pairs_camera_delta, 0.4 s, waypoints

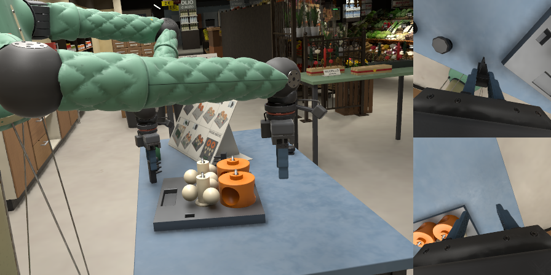R 174 70 939, 8 96 27, -10 28 -95, 62. L -190 97 1421, 8 96 27, 41 22 -89, 23. Base. Camera 1354, -8 -96 -27

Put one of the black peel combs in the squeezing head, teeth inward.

R: position x=+0 y=-1 z=+0 | L: position x=+30 y=-40 z=-26 rotation rx=+1.9 ry=+26.5 rz=+7.5 grip=-23 | base forward=+0 left=+0 turn_left=+0.0
